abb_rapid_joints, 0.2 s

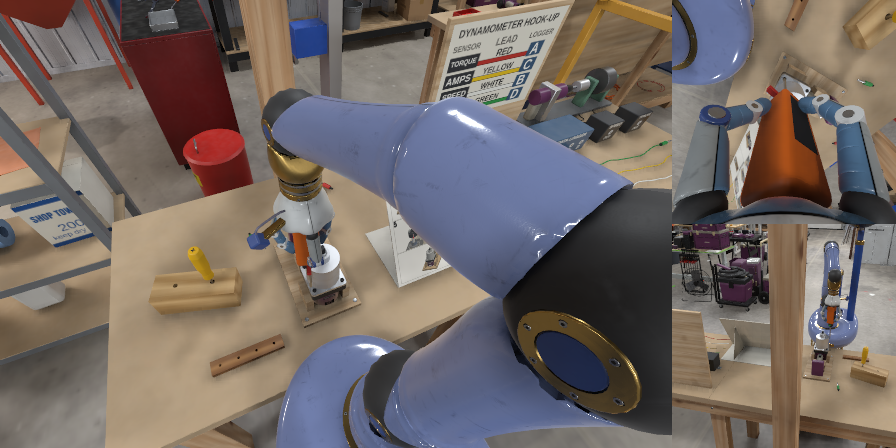R joints -17 -14 -8 125 -1 69 12, 328 39 275, 0 1 -100, 100 -3 0, 40, tips 0 -25 145, 23 14 145, -29 16 146. Torso joints 592. Base. Camera 11 121 732, 59 -25 -77, -39 -92 0
MoveAbsJ [-17.1,-13.9,-7.8,124.7,-1.4,68.9,12.0], vmax, fine, tool0;
g_MoveTo 40.1;
Set_thumb [0.0,-24.7,145.0];
Set_index [22.8,13.5,145.4];
Set_middle [-28.8,16.0,146.0];
Set_torso [591.8];
Set_base [0.0,0.0,0.0];

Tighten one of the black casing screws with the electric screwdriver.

MoveAbsJ [-16.6,-12.8,-8.6,125.4,-1.9,67.3,11.0], vmax, fine, tool0;
g_MoveTo 25.5;
Set_thumb [0.0,5.2,127.7];
Set_index [-16.9,-4.7,117.4];
Set_middle [12.3,-8.4,117.9];
